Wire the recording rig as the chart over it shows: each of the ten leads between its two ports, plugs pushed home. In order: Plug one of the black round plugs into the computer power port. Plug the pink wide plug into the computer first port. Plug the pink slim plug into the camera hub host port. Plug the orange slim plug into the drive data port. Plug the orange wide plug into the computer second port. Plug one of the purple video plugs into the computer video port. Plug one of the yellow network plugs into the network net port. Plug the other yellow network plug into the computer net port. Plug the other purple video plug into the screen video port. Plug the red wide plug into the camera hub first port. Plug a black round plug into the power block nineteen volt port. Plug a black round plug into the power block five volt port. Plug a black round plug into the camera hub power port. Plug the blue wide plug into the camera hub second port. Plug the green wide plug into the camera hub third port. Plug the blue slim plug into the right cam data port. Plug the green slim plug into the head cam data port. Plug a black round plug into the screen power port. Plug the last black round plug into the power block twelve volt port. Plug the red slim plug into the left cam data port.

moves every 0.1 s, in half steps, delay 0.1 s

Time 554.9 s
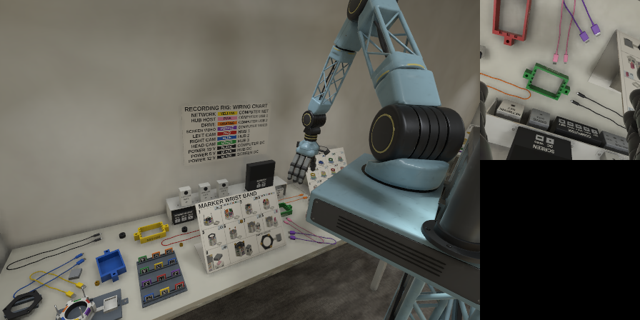C522 R584624514500600500431500428152t500408676i530590678m500590678r470590678e600448470

hold
Ri500503499r500503499
Ri500513494r500513494
Ri500520490r500520490
Ri500527483r500527483
Ri500521485r500521485
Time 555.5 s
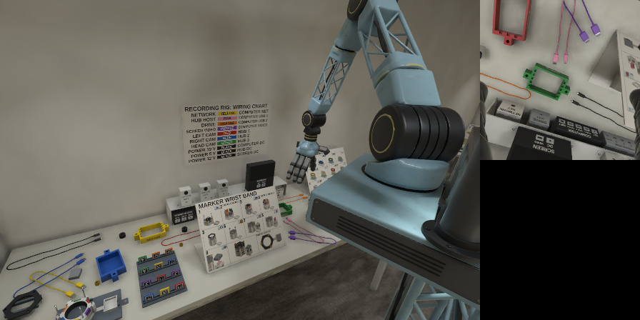C522 R584623515500600500431500428152t500408676i530606671m500590678r470606671e600448470

Ri500513489r500513489
Ri500507494r500507494
hold
hold
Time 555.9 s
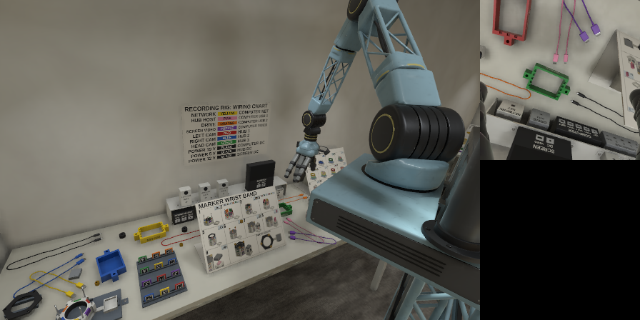C522 R584623515500600500431500428152t500407676i530624657m500590678r470624657e600448470

R485484495500514500500t500504500m500497500
R457458489502534502500t500507500m500493500
R434446484503552503500t500510500m500490500
R422450481503562503500t500510499m500490499
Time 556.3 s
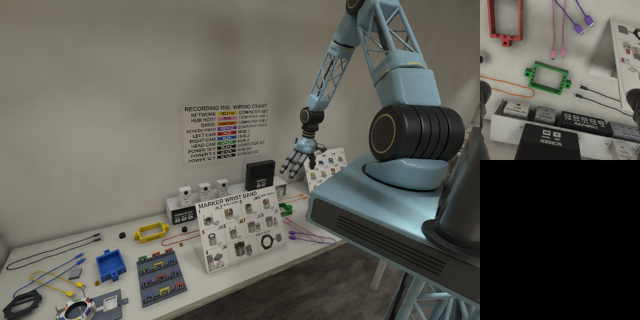C522 R579618513499600501419500441148t500413676i530625657m500584679r470625657e597445467

R421460485502566502500t500509499m500490499
R423466488502566502500t500508500m500490500
R425468486503562503500t500507500m500490500
R428472485504558501500t500507500m500490500
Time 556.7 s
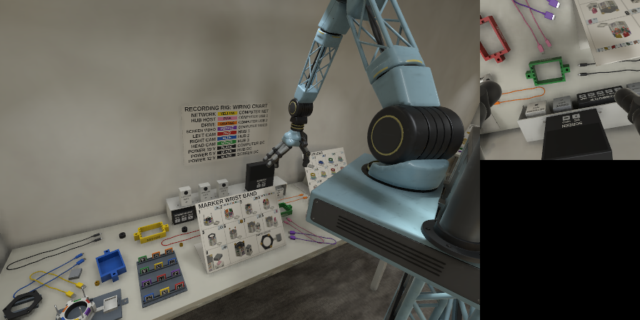C522 R562609510498600504401499486124t500424676i530625657m500571678r470625657e581438458

R430474485504556501500t500507500m500489500e429484460
R431474487502556500500t500507500m500489500e443486461
R433472486502556498500t500508499m500489500e451488461
R436472484504556499500t500508500m500489500e453488461
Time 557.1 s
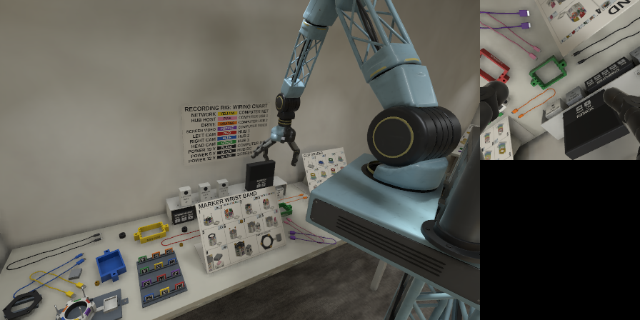C522 R547603507500600507404498529103t500432676i530625657m500558678r470625657e566434449

R432474483504554499500t500509500m500489497e455490464
R432474485502554498500t500509500m500488492e456492466
R433474488502554498500t500509500m500489488e454496466
R435474486504554499500t500509500m500490486e447498462
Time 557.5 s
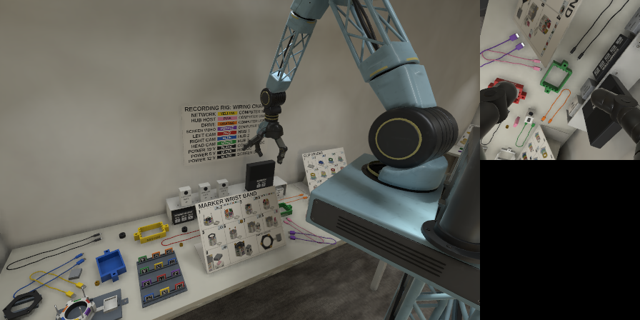C522 R533598504504600509424498565077t500441676i530625657m500542672r470625657e557432441

R435476486503554497500t500509499m500491490
R429474487503556497500t500510495m500490495
R425474486503560497500t500511489m500490498
R422470483503564497500t500511485m500490499
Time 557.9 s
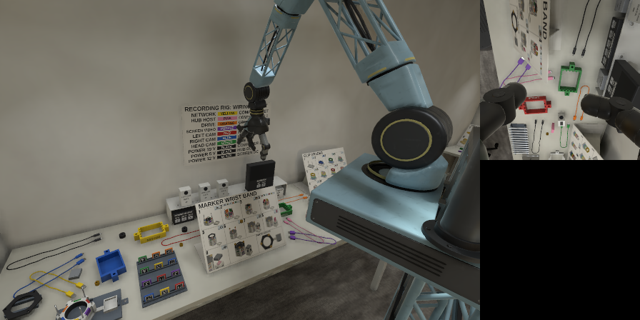C522 R520593501509599508453497588057t500451675i530625657m500531661r470625657e544432432

R418466482503568495500t500510487m500489500
R412466481501572494500t500509492m500495500
R410464481501574494500t500508496m500496500
R412464483501574494500t500506499m500498500
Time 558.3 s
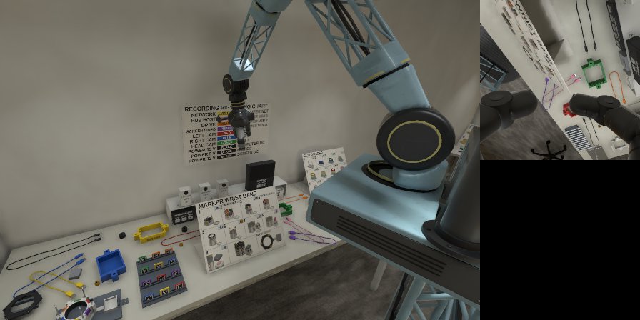C522 R500585496516599503509496599029t500467658i530625657m500519660r470625657e531435423

R411466485499572494500t500505501
R426474490499558496500t500506501
R460488496498530498500t500506500
Rt500506500
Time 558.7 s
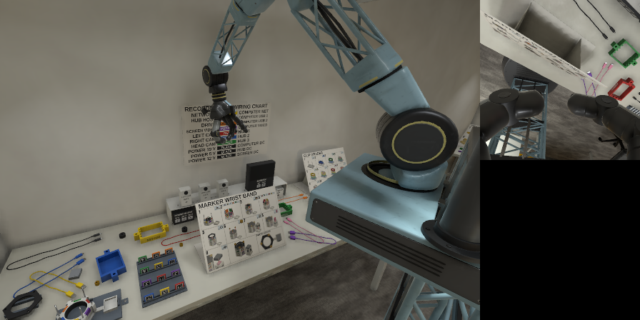C522 R484578493519598495551494586022t500472658i530625657m500518660r470625657e519441418

Rt500505500
Rt500501500
Rt500502499i500498502m500496498r500498502
R500502502t500501500i500500501m500499500r500500501
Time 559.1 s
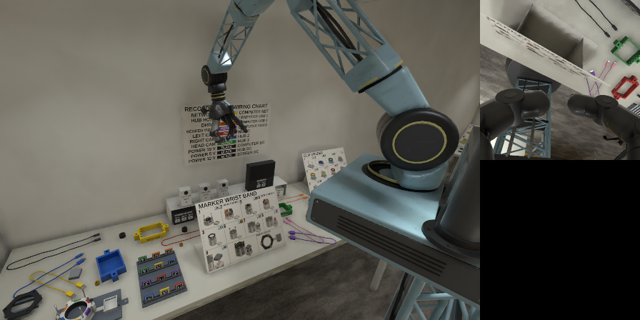C522 R483578493519598494554495584017t500478658i530625657m500518660r470625657e518442418

R502506500t500501499m500498499e503506503
R502516500t500502500m500502501e504516501
R500528500e502528498
R500538500i500501499r500501499e500538500
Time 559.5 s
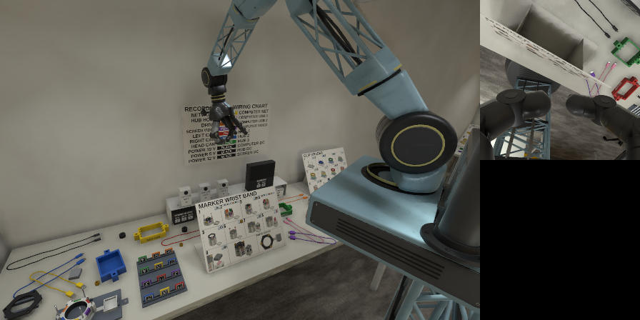C522 R483580493519598494554495584014t500479658i530624658m500516659r470624658e519444418

R500548500e498544502
R500552500e498546502
R500550500e498546502
R500544500e500542500
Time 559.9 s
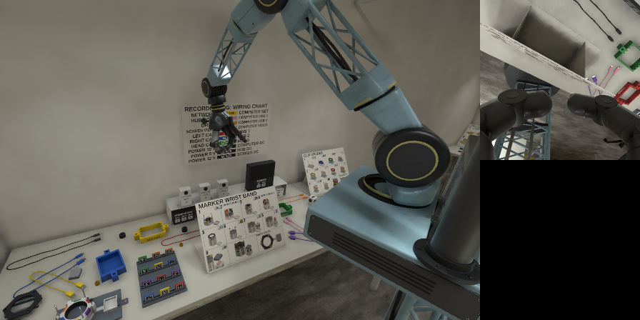C522 R483591493519598494554495584014t500480658i530623658m500517660r470623658e518453418

R502540500e500540500
R502538500e500538498
R500540500e500540498
R500542500e500542500
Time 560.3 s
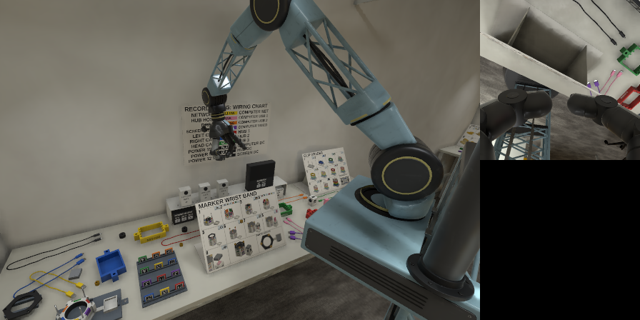C522 R483600493519598494554495584014t500480658i530623658m500517660r470623658e518462419

R500542500e500542500
R500540500e502540498
R500540500e502542498
R500542500e500542498
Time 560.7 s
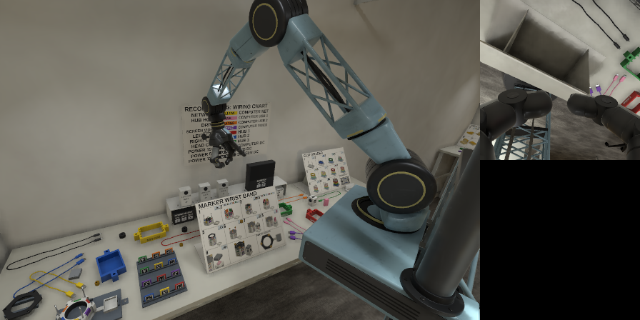C522 R483609493519598494554495584014t500480658i530623658m500517660r470623658e518471419

R500542500e500542500
R500542500e500540500
R502536500e502538498
R502524500e505532495
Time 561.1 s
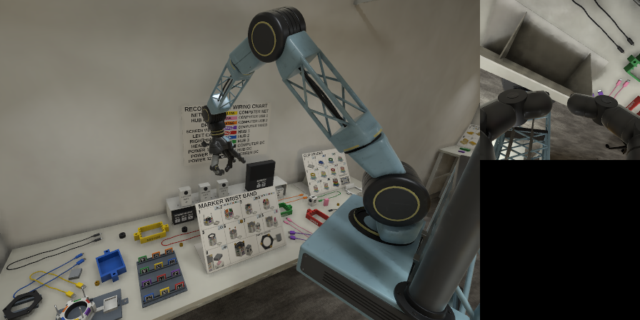C522 R483618493519598494554495584014t500480658i530623658m500517660r470623658e518480419

R500512500e505518497
Re502504498
R500500500
hold
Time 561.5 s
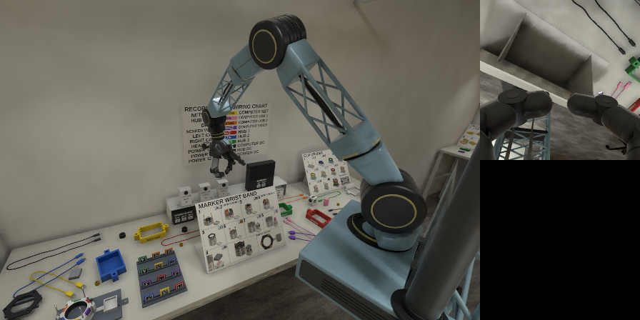C522 R483620493519598494554495584014t500480658i530623658m500517660r470623658e519484418

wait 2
R502500502
B500500501
B500500502
R502500500 B500500503
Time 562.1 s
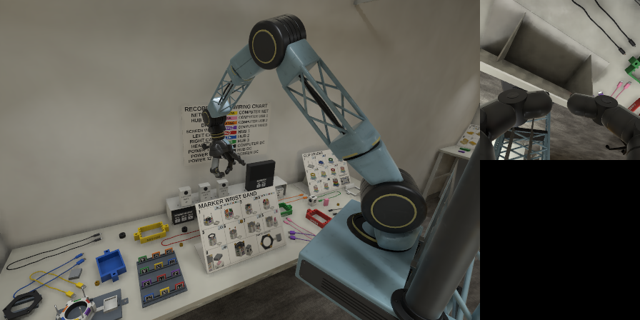C522 R483621493519598494554495584014t500480658i530623658m500517660r470623658e519484418

R503500503500502500500 B500500503
R505500505 B500500504
R507500506 B500500505
R507500506 B500500506
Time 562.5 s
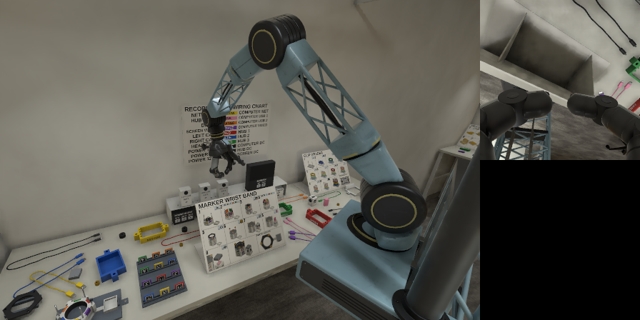C522 R483621493519598494554495584014t500480658i530623658m500517660r470623658e519484418

R509500506500502500500 B501500507
R510500508 B501500508
R512500511500504500500 B500500508
R514500513 B500500509
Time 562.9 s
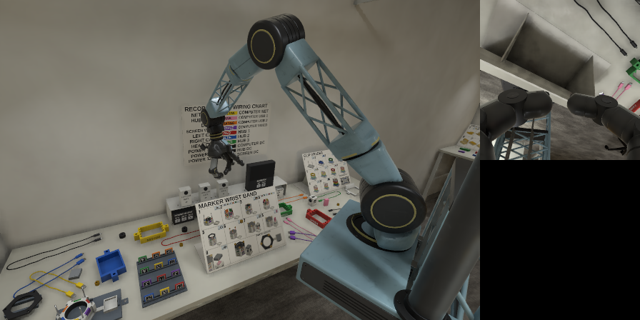C522 R482621492519598494553495585014t500480658i530623658m500517660r470623658e518484417

R517500514500504500500 B500500510
R517500516 B500500511
R519500516500504500500 B500500511
R521500519 B501500512
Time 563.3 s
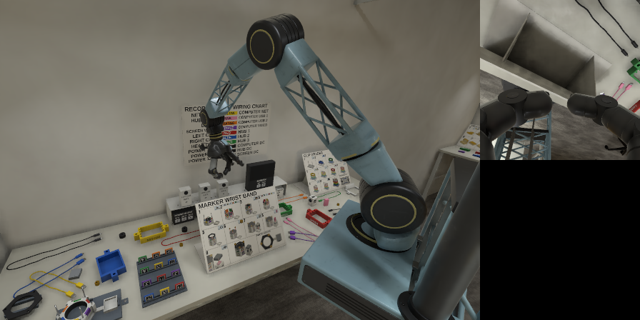C522 R481621491519598494553495585014t500480658i530623658m500517660r470623658e517484416

R520500521500504500500 B501500513
R522500521500506500500 B501500513
R524500520500506500500 B500500514
R526500522500506500500 B500500515
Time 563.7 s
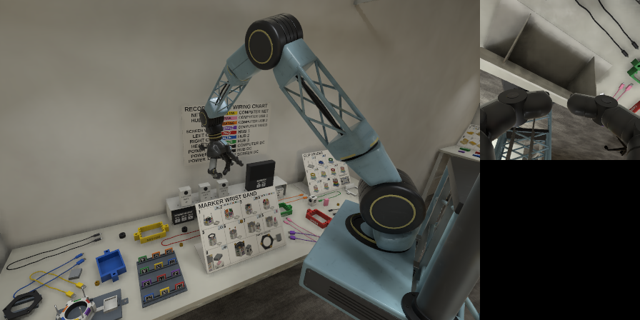C522 R481621491519598494553495585014t500480658i530623658m500517660r470623658e516484416

R526500524500506500500 B500500515
R525500526502506500500 B501500516
R529500527500506500500 B501500517
R529500525500506500500 B501500517
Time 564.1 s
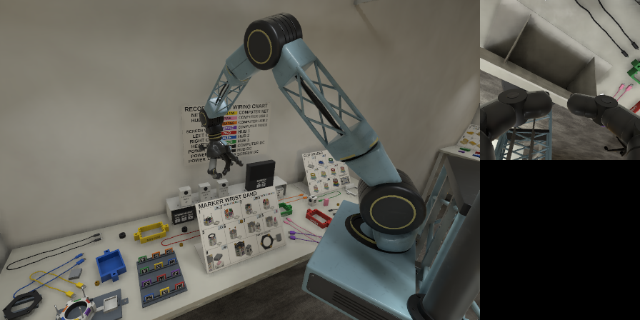C522 R480621491519598494552495585014t500480658i530623658m500517660r470623658e516485415

R531500527500506500500 B500500518
R533500529500506500500 B500500519
R533500529500508500500 B501500519
R534500532500508500500 B501500519
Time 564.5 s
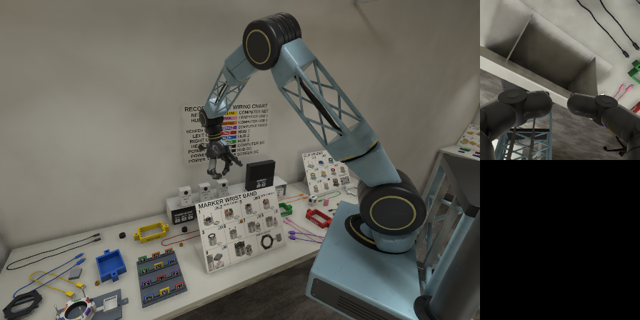C522 R480621490519598494552495586014t500480658i530623658m500517660r470623658e515485414

R536500534500508500500 B501500520
R538498533500508500500 B501500521
R538498533500508500500 B501500522
R536500534500508500500 B500500522
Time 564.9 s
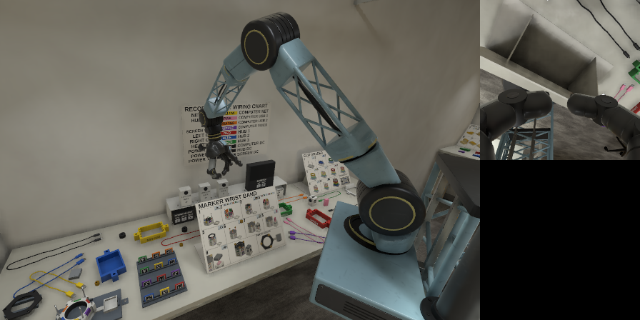C522 R480620490519598494552495585014t500480658i530623658m500517660r470623658e513485413

R537502537500508500500 B500500522
R541500537502508500500 B501500522
R541500537502508500500 B501500523
R541500537500510498500 B501500523
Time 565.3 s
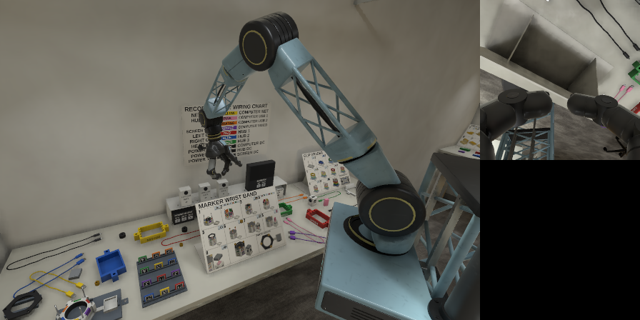C522 R479621490519598494551495586014t500480658i530623658m500517660r470623658e512485412

R543500538500510498500 B501500523
R543500540500510500500 B501500524
R543500540500508500500 B501500525
R545500540500508500500 B501500525
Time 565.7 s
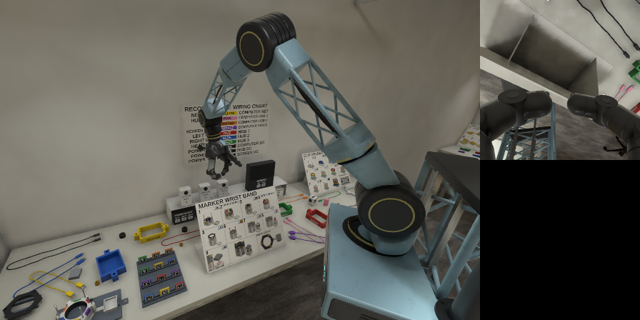C522 R479621489519598494552495586014t500480658i530623658m500517660r470623658e511486410

R545500540500510500500 B501500524
R546500543500510500500 B500500525
R546498543500510500500 B500500525
R544498542500510500500 B501500525
